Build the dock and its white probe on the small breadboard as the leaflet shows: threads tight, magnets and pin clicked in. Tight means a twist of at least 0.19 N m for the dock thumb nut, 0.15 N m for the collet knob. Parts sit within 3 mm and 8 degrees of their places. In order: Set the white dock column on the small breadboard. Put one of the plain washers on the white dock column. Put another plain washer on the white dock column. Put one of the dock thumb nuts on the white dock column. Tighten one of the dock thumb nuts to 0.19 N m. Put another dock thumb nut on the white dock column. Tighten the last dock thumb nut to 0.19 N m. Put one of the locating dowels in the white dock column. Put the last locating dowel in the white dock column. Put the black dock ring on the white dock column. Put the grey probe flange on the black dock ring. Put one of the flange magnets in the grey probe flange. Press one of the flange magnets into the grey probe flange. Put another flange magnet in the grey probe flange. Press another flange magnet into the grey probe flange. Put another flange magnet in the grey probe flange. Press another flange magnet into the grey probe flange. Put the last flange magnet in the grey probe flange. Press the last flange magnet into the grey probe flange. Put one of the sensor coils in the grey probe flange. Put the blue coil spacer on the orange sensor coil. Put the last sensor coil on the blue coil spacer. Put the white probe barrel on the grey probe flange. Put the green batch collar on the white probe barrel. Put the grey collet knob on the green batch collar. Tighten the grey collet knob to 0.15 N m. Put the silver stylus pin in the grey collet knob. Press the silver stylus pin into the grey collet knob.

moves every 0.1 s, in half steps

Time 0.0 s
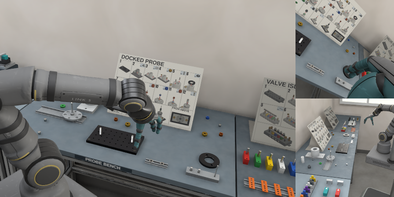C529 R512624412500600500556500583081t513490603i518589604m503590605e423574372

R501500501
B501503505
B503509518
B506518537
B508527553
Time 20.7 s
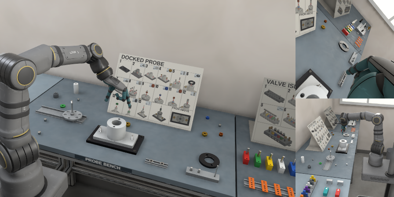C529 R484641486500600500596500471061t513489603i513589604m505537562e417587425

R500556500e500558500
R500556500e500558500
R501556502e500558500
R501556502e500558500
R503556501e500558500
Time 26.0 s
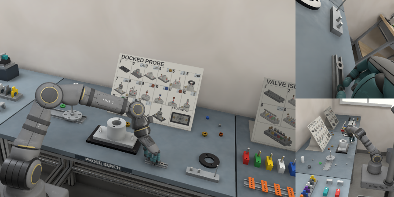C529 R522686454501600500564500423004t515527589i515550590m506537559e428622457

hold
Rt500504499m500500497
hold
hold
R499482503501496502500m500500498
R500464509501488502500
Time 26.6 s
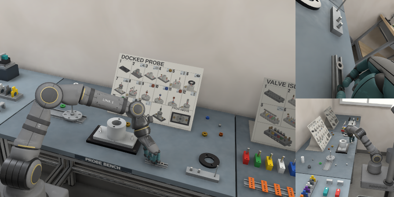C529 R522685455500600500565500424004t515527590i515550591m506537555e428622456

R501456522500468500500
R501460536500446500500
R500472547500428500500
R500478555500418500500t500502499i500497499
R498482556500414500500i500498499m500500502
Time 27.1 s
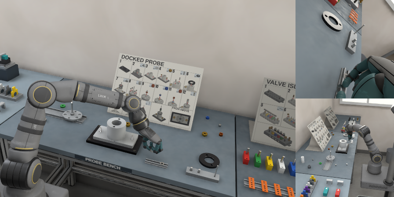C529 R522679462500600500589500454004t515527590i515550592m506537554e425616449

R496484556500412500500
R494484553500412500500m500500502
R490484549502412499500i500497499
R485484544502412499500
R479482541502412499500
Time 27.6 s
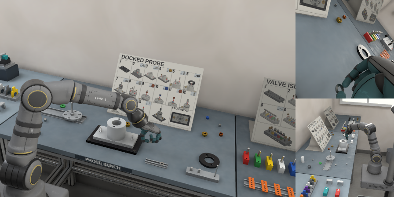C529 R520676472500600500599500511004t515527590i515549592m506537556e425611437

R472482537502412499500t501503500
R467482531500412500500t501503499i501497498
R460484528500412500500t501504499i501496498
R456486524500412500500m500500499
R450486522502412499500
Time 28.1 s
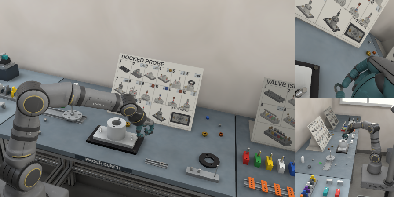C529 R513673477500600499576500564003t515527591i516549591m506537556e425609428

R449488518502412499500m500500498
R448490517500414500500
R451494515501420502500
R459504513501432502500
R469512510501448502500t500503499i500498500
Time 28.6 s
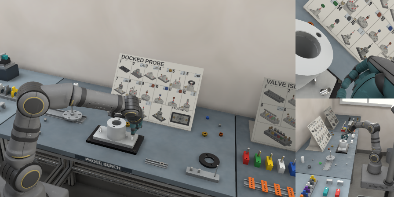C529 R504672480501600500533500594000t516530589i516545590m506537554e426609427

R481514508500468500500t499500501i499500502m500500508
Rt499503501i500498501
Rt499503501i500497501
Rt500504500
Rt500504500
Rt500501499i500498499
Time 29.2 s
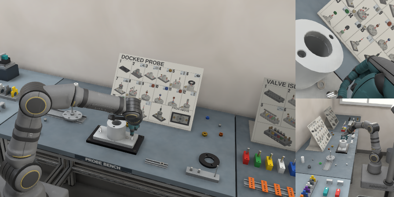C529 R502673481501600500524500597000t514534591i516543592m506537562e427609428

Rt500502499i500497498m500500498
R495502503501498506500t500501499i500498498
R486508508503496514500t500496500i499505500m500500499
R481514510505494522500t500490501i499512500m499500501
R479518511504494525500t500488500i498514500
R480522509503494519500
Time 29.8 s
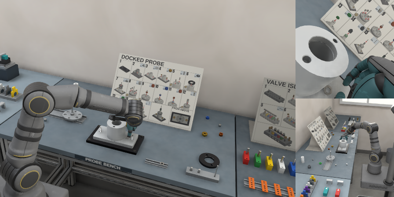C529 R499675483490599502521500598009t514524591i515555592m505537561e429610430

R485524506502496512500m500500501
R488528504
R492526502
R495524503
R495522503
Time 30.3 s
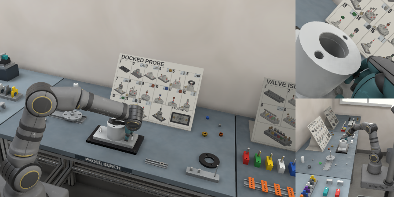C529 R497680483486599503520500598014t514521590i514558592m505537562e431611431

R496516502
R498510501
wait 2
Rt500502500i500497500
Rt500505500i500495500
hold
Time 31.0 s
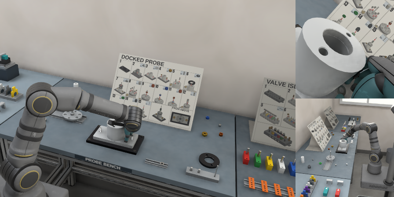C529 R496681483486599503520500598011t514523590i514556591m505537562e431611431

Ri500496500
Ri500496500
Ri500496500
Rt500502501i500496501
Rt500502501i500496501
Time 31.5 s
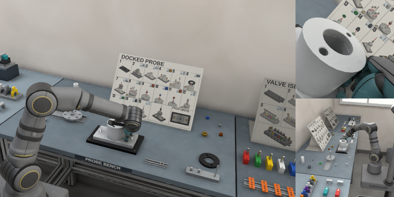C529 R496681483486599503520500598004t514527590i515550591m505537562e431611431

Rt500498500i500500501
Rt500501499i500498499m500500499
Rt501502498i501497497m500500497
Ri501497498
Rt501504499i501496499m500500497
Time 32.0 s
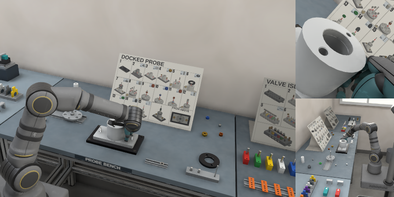C529 R496681483486599503520500598004t515526590i515549591m505537560e431611431

Rm500500497
hold
hold
R500496500m500500498
R503488501
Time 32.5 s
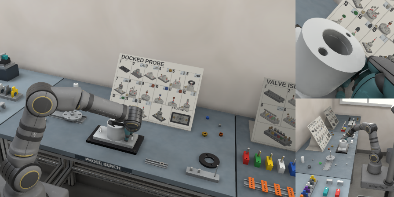C529 R496681483486599503520500598004t515526590i516549592m505537556e431611431

R504476500
R507468501t500502499i500498498m500500499
R512464498m500500501
R518464495i500498499
R526470493
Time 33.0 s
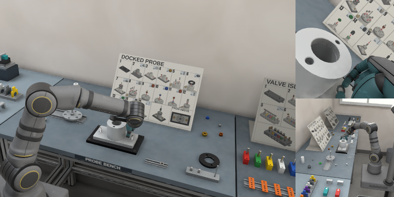C529 R498675483486599503519500598004t515526590i515549592m505537556e431611431

R531478490m500500501
R526488493
hold
hold
hold
hold
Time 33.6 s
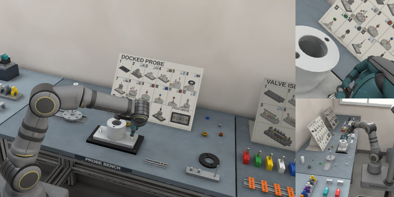C529 R502673482486599503520500598004t515526590i515549592m505537557e433612432

R502508499
R501518497503500501500
R501522497
R502522499
R500514500501500502500
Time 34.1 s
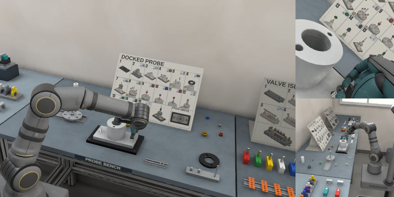C529 R502676481486599504520499598004t515526590i515549592m505537557e434612432

hold
hold
hold
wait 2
R501510502
R500520500
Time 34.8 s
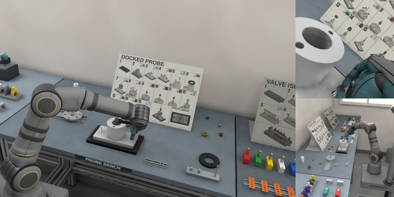C529 R502677481485599504519499598004t515526590i515549592m505537557e434612432

R500524500
R500522500
hold
hold
hold
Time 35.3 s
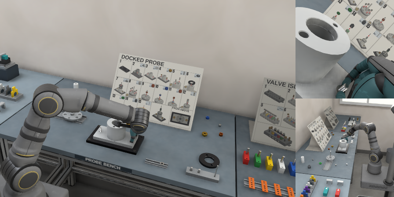C529 R502681481485599504519499598004t515526590i515549592m505537557e435612433

hold
hold
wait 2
Rt500499500i500499500
Ri500501500
Rt500498500i500502500
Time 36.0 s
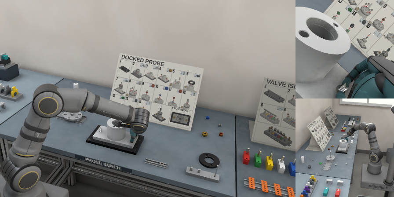C529 R502681481485599504519499598004t515526590i515549592m505537557e435612433

Rt500497500i500503500
R501500502t499494501i499508500m500500502
Rt499496500m500500504
Rm500500504
Rm500500503
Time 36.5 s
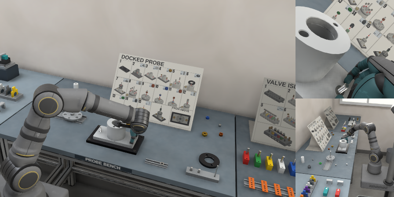C529 R502681481485599504519499598014t514521590i514558592m505537560e435613433

Rm500500502
hold
hold
R500480500
R504460498500504500500
R518448483499516498500
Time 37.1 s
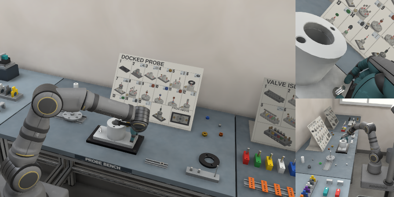C529 R502679481485599504520499598014t514521590i514558592m505537562e434612433

R534454466495534496500
R554468444494552494500
R565482431492566493500
R575492424493574490500
R578498422491578491500
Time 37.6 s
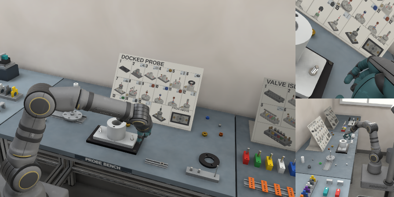C529 R513673470491599504554501584014t514521590i514558592m505537562e431610429

R578500422493578490500
R578502422491578491500
R575504424491574491500
R570508431491568491500
R557512442494556492500
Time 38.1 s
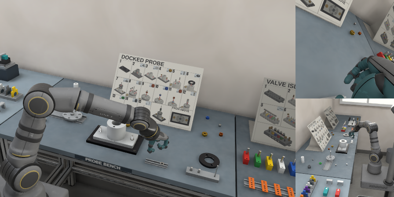C529 R526673456497600502586502551014t514521590i514558592m505537562e431610429

R545516458494542492500
R527516474495526496500
R514510488498514496500
R504504495499506498500
hold
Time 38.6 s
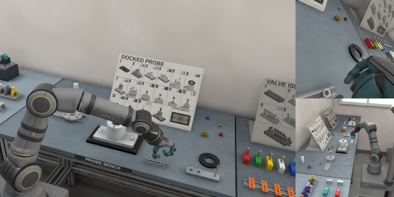C529 R532676450500600500594500534014t514521590i514558592m505537562e433611431

hold
R501500502
R501502502
R503516505
R503532510
R503546510
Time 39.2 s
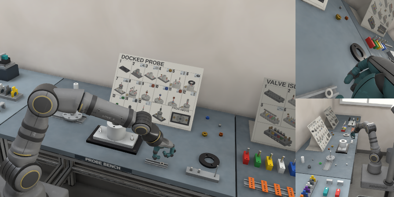C529 R533678451500600500594500534014t514521590i514558592m505537562e433612432

R503552510
R501548506
R502538504
R501522502
R500512500
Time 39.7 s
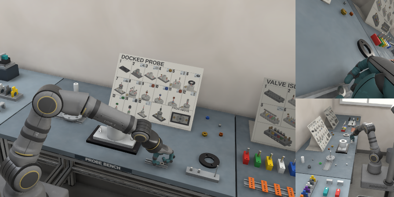C529 R533686452500600500594500533014t514521590i514558592m505537562e436613434

hold
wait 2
Rt501504500i501495500
hold
R497502499i500495500
Rt500503501i500496501
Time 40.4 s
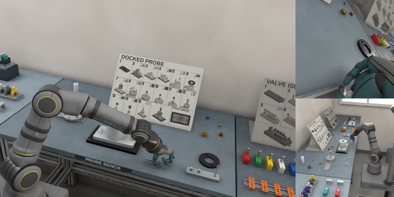C529 R533686452500600500594500533009t514524590i515554591m505537562e436613434

Ri500496501
Ri500496501
R500504500t500503500i500495500
Rt500503500i500495500
Rt500500499i500499499
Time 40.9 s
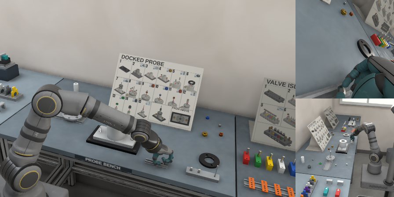C529 R533686452500600500594499533004t514526591i515550592m505537562e435613433

Rt501502498i501497498m500500498
Rm500500497
Rt501504499i501496499
Rm500500497
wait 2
Rm500500497
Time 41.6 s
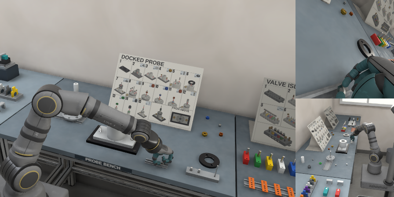C529 R533686452500600500594500533005t515526590i516549591m505537557e435613433

hold
hold
R498478501
R496450505498498501500
R473416517500488500500
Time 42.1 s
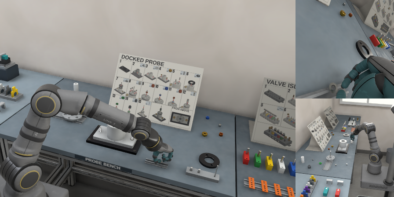C529 R532682452500600500594500534000t515529590i516546590m505537555e435612433

R444400535500476500500t500503499i500497499m500501499
R408404553500462500500
R381420570500450500500t499503501i500498501m500500508
R363434580499442503500t499503502i500498502m500499508
R356444584499440503500t500503501
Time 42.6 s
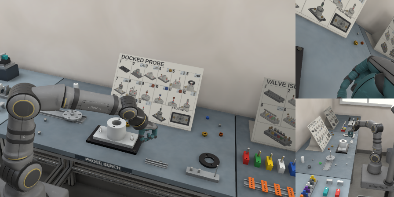C529 R516667462501600500584499555000t515532590i516544591m505536560e422607421

R389458564499454503500t500504500
R432476539t500500499
R472490515501488502500t500503499i500496498m500500499
Rt500502499i500497498m500500498
Ri501497498m500500497
